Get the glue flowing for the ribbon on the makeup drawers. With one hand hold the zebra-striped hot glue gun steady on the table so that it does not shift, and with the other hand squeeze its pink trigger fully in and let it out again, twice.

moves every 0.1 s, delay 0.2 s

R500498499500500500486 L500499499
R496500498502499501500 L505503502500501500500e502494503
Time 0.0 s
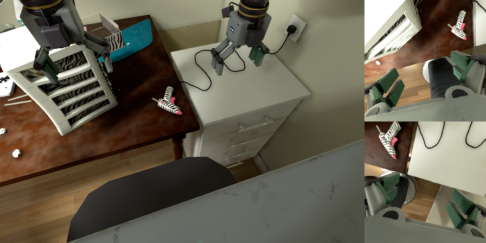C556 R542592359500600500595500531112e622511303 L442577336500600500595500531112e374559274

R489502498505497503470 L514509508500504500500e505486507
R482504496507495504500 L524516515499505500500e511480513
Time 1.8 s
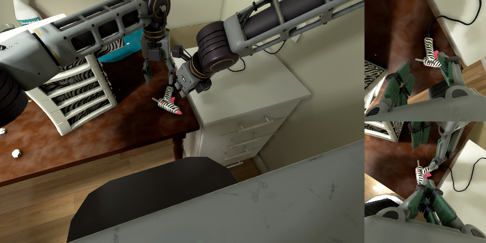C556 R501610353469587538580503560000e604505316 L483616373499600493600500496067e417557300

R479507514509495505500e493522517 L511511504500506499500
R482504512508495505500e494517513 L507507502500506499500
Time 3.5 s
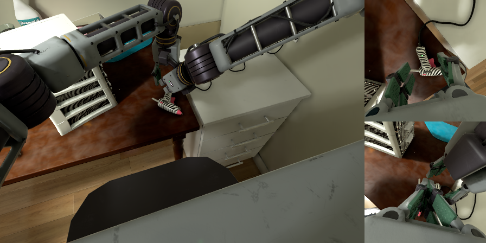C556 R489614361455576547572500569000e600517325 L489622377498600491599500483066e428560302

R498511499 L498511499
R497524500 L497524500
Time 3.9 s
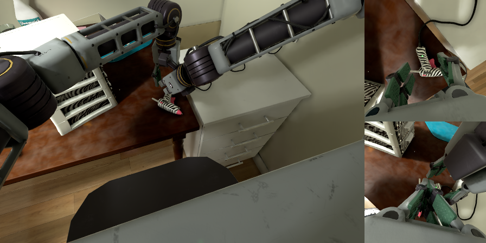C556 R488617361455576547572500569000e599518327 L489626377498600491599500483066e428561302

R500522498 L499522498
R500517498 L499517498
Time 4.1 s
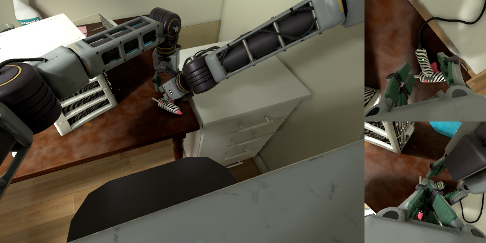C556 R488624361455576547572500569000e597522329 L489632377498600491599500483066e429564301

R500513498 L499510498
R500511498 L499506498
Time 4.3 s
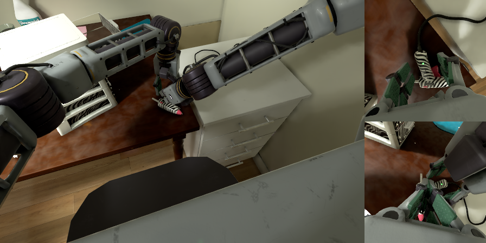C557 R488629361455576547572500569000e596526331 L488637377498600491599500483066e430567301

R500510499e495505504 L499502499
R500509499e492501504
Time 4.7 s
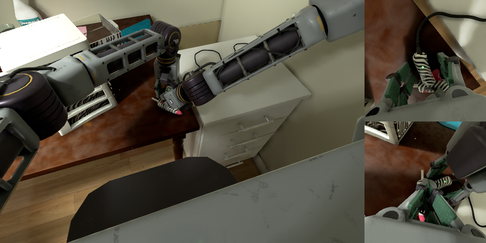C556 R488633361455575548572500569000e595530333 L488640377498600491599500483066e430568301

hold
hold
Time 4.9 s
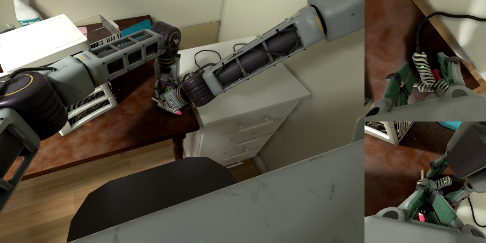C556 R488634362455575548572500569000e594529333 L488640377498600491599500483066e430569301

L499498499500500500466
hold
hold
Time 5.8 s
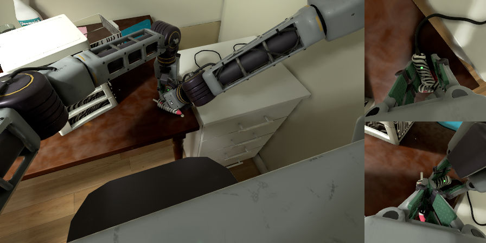C556 R488634362454575548572500569000e594529333 L488640377498600491599500484039e430568301

hold
hold
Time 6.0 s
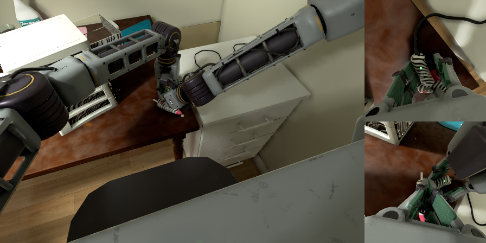C556 R487634362454575548572500569000e594529333 L488640377498600491599500483057e430569301

L500499499500500500466
hold
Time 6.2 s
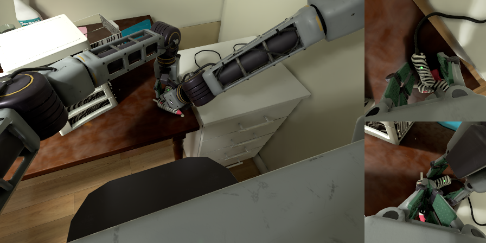C556 R488634362455575548572500569000e594529333 L488640377498600491599500483066e430569301

hold
hold
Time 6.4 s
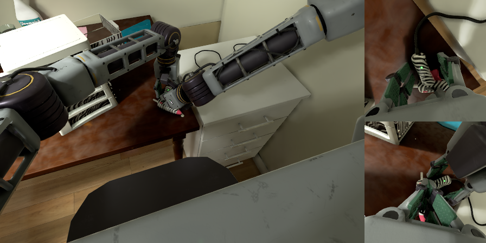C556 R488634362454575548572500569000e594529333 L488640377498600491599500483065e430569301

hold
hold
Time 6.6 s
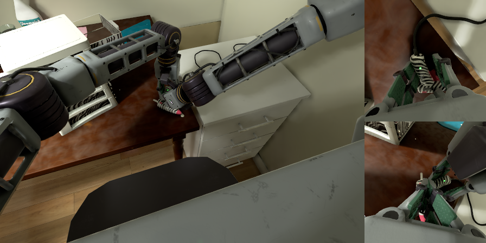C556 R488634362454575548572500569000e594529333 L488640377498600491599500483040e430568301

L499499498500500500527
hold
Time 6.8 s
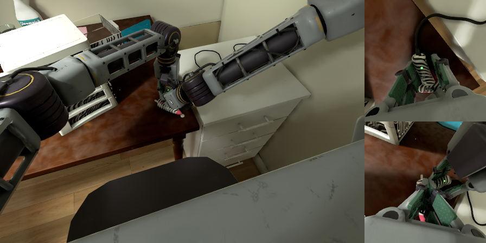C556 R488634362454575548572500569000e594529333 L488640377499600491599500483039e431568301

hold
hold
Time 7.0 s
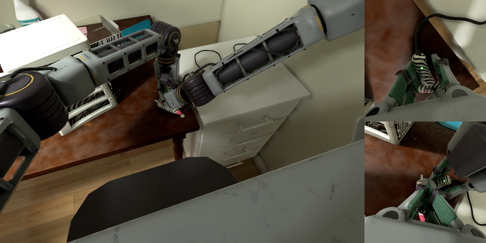C556 R488634362454575548572500569000e594529333 L488640377499600491599500484042e430568301

hold
hold
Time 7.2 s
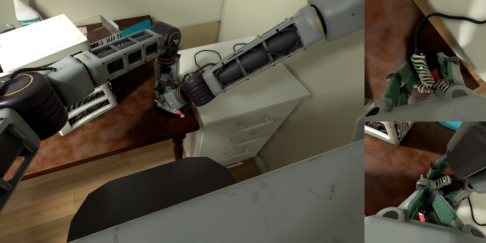C556 R488634362454575548572500569000e594529333 L488640377498600491599500484066e430569301

hold
hold
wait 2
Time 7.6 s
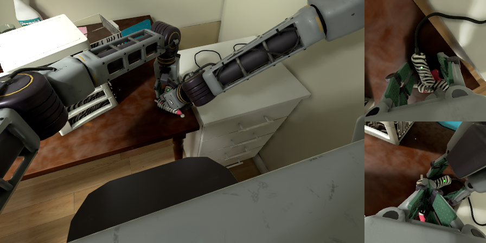C556 R488634362454575548572500569000e594529333 L488640377498600491599500483066e430568301

L500500500
hold
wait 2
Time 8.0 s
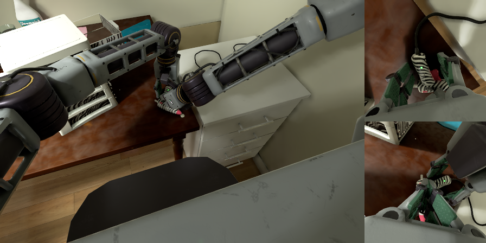C556 R488634362454575548572500569000e594529333 L488640377498600491599500483066e431569301

R501497499 L499493499
R501487499 L499487499
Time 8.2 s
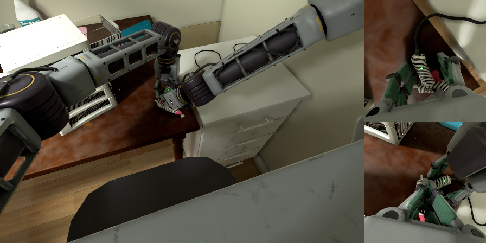C556 R488634362454575548572500569000e594529333 L488641377498600491599500483066e431569301

R500476499 L499480499
R501469496500500500518 L499474499
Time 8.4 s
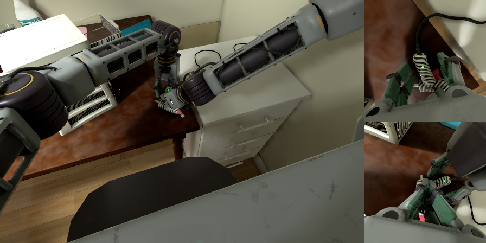C556 R488633361455576547572500569000e594529333 L488639377498600491599500483066e431568301

R504464493 L500468501
R507461491500500500540 L501464505
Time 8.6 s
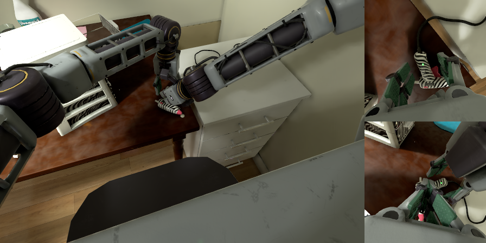C557 R488627361455576547572500569000e595525331 L488635377498600491599500483066e430566301

R510461489500500500527 L501465508
R511462487500500500529e515474477 L501466509
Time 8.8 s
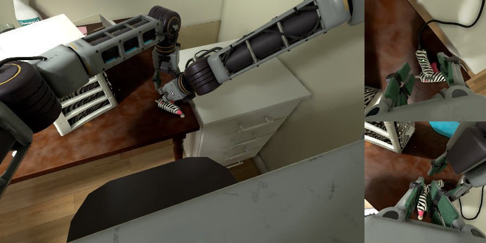C556 R490620360455576547572500569023e598520328 L489628378499600491599500483066e429564302

R511468487e514478478 L501471508
R509474489e512485482 L501477507
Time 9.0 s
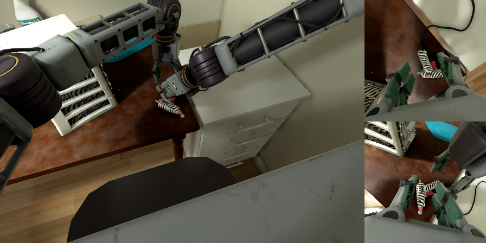C556 R492612358454575547572500569048e601515324 L489621380499600491599500483066e431560302

R505485493e506493491 L500486504
Re500497498
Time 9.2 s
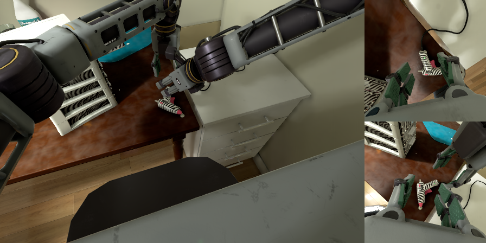C556 R494606355454575547572501569060e605510319 L489615382499600491599500484066e433557303

hold
hold
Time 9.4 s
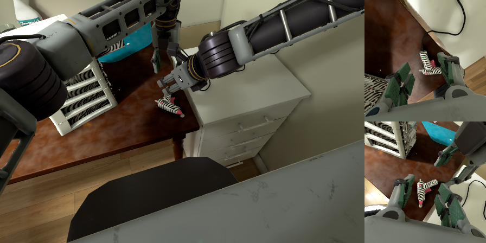C556 R495603354454575547572501569060e607509316 L489613383498600491599500483066e435555303

hold
hold
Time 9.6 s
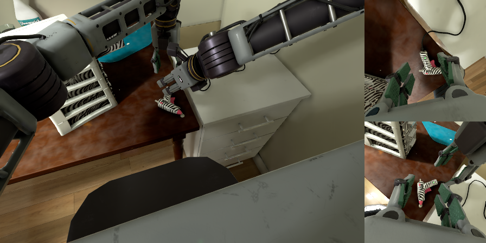C556 R495604354455576547572500569060e607508316 L489613383499600491599500483066e436555303

hold
hold
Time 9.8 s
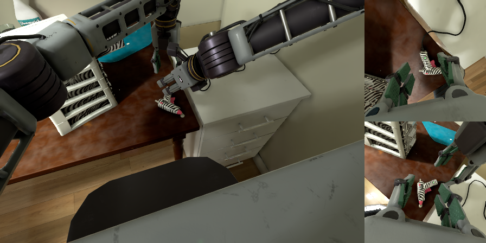C556 R495603354455576547572500569060e607508316 L489613383498600491599500483066e436555303

hold
hold
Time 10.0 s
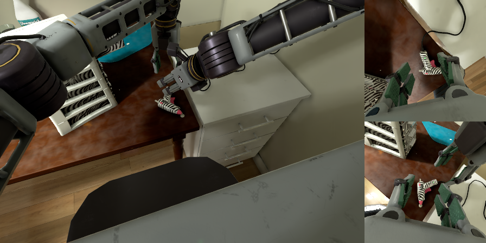C556 R495603354455576547572500569060e607508316 L489613383498600491599500483066e435555303

hold
hold
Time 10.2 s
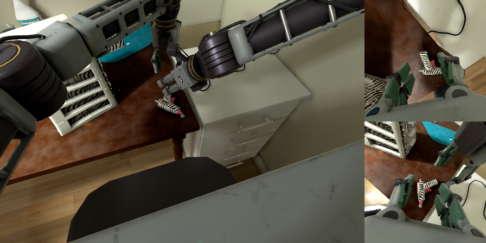C556 R495603354455576547572500569060e607508316 L489613383498600491599500483066e436555303

hold
hold
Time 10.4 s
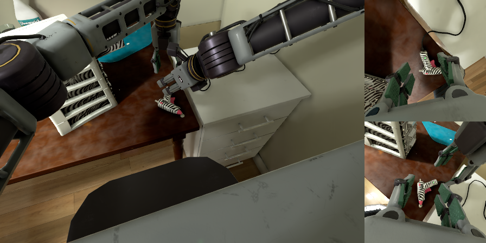C556 R495603354455576547572500569060e607508316 L489613383498600491599500483066e436555303

hold
hold
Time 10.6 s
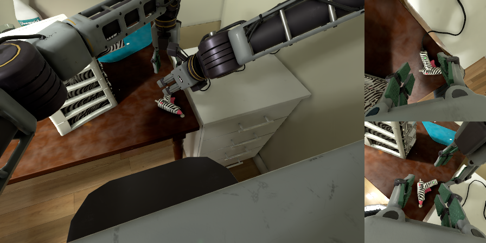C556 R495603354455576547572500569060e607508316 L489613383498600491599500483066e436555303

done
